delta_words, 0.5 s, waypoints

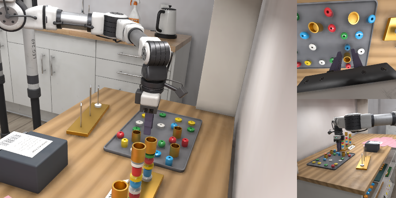R 34 374 705, 0 100 1, -14 1 -99, 30. Base. Camera 436, 3 37 93, 100 -9 0

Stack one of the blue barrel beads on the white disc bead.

R right 5 down 2 near 5 tipaway 0 B500500500
